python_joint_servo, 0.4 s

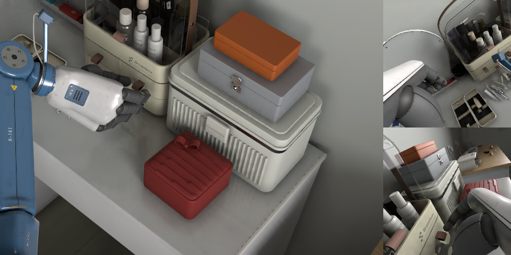R joints 25 -1 -47 85 -46 -97 146, 799 -25 83, 82 0 -57, 0 -100 0, 15, tips 22 40 177, 22 92 178, 9 62 106, -14 57 94, -30 55 85. L joints 25 17 -8 128 16 -112 18, 659 251 257, 0 0 -100, -100 0 0, 136, tips 21 15 175, 30 -148 177, 6 -149 178, -18 -150 173, -40 -147 146. Torso joints 405. Camera 105 -630 1027, 55 36 -75, 62 -78 9
right.servo_j([0.439, -0.025, -0.819, 1.492, -0.806, -1.693, 2.546])
right.gripper.move(0.015)
right.move_thumb(0.022, 0.040, 0.177)
right.move_index(0.022, 0.092, 0.178)
right.move_middle(0.009, 0.062, 0.106)
right.move_ring(-0.014, 0.057, 0.094)
right.move_little(-0.030, 0.055, 0.085)
left.servo_j([0.438, 0.299, -0.134, 2.227, 0.281, -1.955, 0.307])
left.gripper.move(0.136)
left.move_thumb(0.021, 0.015, 0.175)
left.move_index(0.030, -0.148, 0.177)
left.move_middle(0.006, -0.149, 0.178)
left.move_ring(-0.018, -0.150, 0.173)
left.move_little(-0.040, -0.147, 0.146)
torso.move(0.405)

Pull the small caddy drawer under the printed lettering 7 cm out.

right.servo_j([0.442, -0.025, -0.816, 1.487, -0.800, -1.687, 2.543])
right.gripper.move(0.014)
right.move_thumb(0.022, 0.042, 0.177)
right.move_index(0.022, 0.091, 0.178)
left.servo_j([0.439, 0.299, -0.134, 2.227, 0.282, -1.957, 0.307])
